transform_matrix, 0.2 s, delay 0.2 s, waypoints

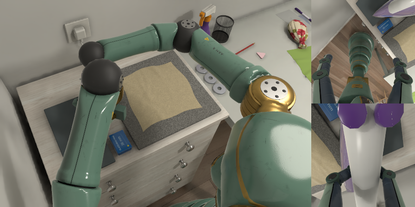R 488 -194 965, 13 -4 -99, 91 40 10, 0, tips 0 -4 92, 0 2 92. L 358 -17 1108, 0 0 -100, 0 -100 0, 83, tips 0 50 96, 0 -49 97. Camera 216 251 1642, 10 -56 -82, -96 -27 6
right matrix: -0.388 0.913 0.128 0.488 0.918 0.395 -0.040 -0.194 -0.087 0.102 -0.991 0.965; gripper: 0.000; thumb: 0.000 -0.004 0.092; index: 0.000 0.002 0.092
left matrix: 1.000 0.000 -0.002 0.358 0.000 -1.000 0.002 -0.017 -0.002 -0.002 -1.000 1.108; gripper: 0.083; thumb: 0.000 0.050 0.096; index: 0.000 -0.049 0.097

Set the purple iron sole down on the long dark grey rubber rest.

right matrix: -0.645 0.751 0.138 0.526 0.759 0.651 0.004 -0.150 -0.087 0.107 -0.990 0.967; thumb: 0.000 0.021 0.070; index: 0.000 -0.031 0.054
left matrix: 1.000 0.000 -0.001 0.357 0.000 -1.000 0.001 -0.017 -0.001 -0.001 -1.000 1.108
